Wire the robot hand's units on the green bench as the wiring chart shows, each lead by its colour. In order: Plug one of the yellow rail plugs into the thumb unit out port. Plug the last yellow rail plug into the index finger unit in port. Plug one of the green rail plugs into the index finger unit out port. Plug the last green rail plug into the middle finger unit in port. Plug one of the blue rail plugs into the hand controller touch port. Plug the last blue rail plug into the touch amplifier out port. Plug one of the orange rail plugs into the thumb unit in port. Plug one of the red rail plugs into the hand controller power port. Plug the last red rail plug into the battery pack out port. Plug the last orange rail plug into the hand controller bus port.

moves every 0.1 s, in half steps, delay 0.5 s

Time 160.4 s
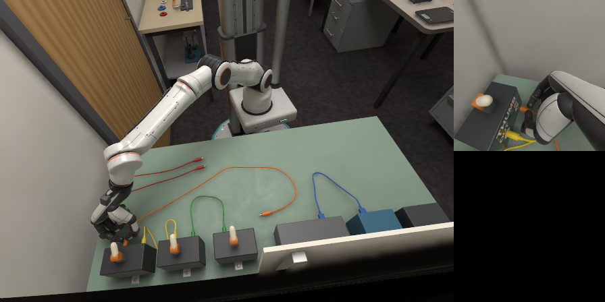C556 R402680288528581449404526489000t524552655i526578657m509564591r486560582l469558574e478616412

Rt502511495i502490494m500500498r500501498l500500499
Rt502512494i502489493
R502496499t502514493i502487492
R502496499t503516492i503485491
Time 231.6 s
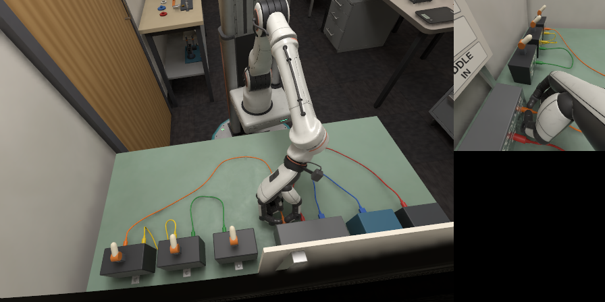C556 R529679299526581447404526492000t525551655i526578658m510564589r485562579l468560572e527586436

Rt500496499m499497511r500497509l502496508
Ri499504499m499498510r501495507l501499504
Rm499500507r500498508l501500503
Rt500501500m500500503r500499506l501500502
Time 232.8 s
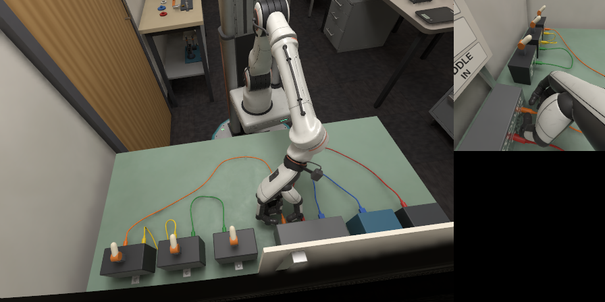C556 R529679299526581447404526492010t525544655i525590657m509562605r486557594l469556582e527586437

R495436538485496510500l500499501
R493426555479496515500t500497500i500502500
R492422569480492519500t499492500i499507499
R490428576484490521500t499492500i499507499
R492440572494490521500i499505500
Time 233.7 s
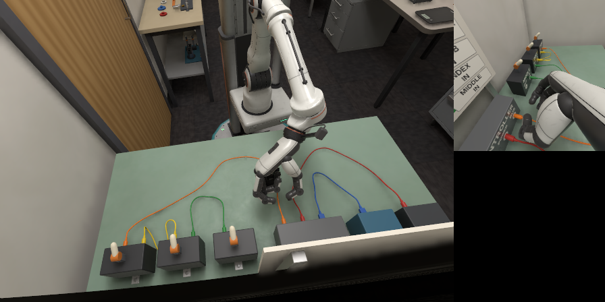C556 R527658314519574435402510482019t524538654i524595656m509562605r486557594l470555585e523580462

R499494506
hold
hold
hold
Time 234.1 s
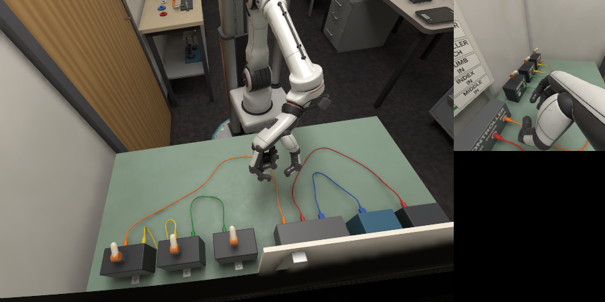C556 R525649325514576437402500478022t524536655i524597657m509562605r486557594l470555585e519580474

hold
R500500500
hold
R500500500
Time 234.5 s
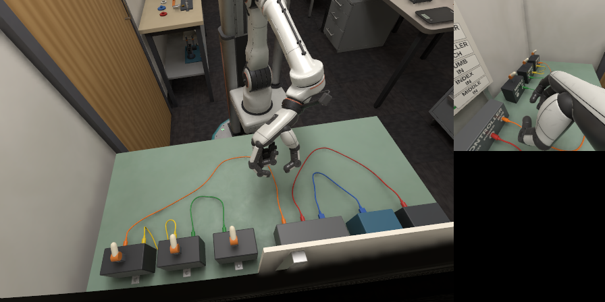C556 R525648326514577437402500479022t524536655i524597657m509562605r486557594l470555585e519580475

R500500500
hold
hold
hold
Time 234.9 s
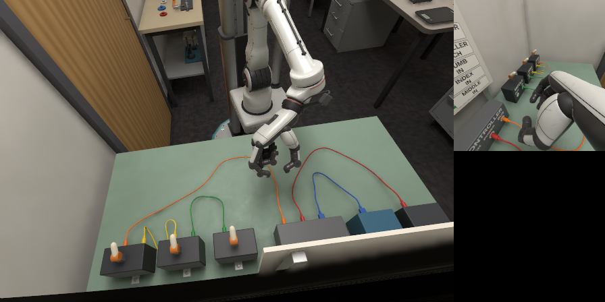C556 R525649326514577437402500479022t524536655i524597657m509562605r486557594l470555585e519580475

hold
hold
hold
hold
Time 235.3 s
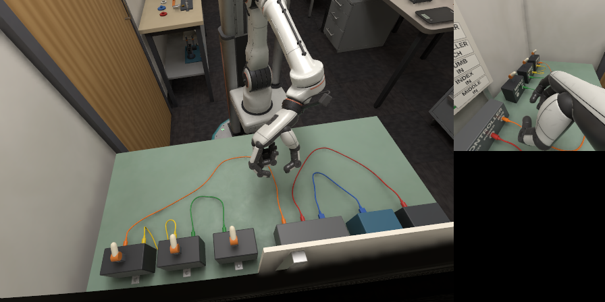C556 R525649326514577437402500479022t524536655i524597657m509562605r486557594l470555585e519580474

done
